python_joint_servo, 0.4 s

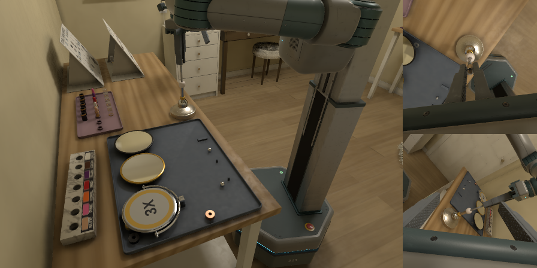R joints 74 86 -82 107 -22 73 -143, 435 -334 307, -10 94 -33, 61 32 72, 128. L joints 96 3 -90 93 -84 90 58, 533 -108 250, 0 0 -100, -53 -85 0, 14. Torso joints 744. Base. Camera 561 920 614, -9 -81 -58, -99 11 0
right.servo_j([1.283, 1.493, -1.433, 1.864, -0.384, 1.272, -2.487])
right.gripper.move(0.128)
left.servo_j([1.679, 0.057, -1.565, 1.632, -1.467, 1.574, 1.015])
left.gripper.move(0.014)
torso.move(0.744)
base.move(0.000, 0.000, 0.000)

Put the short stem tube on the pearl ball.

left.servo_j([1.670, 0.057, -1.572, 1.632, -1.476, 1.567, 1.015])
left.gripper.move(0.000)
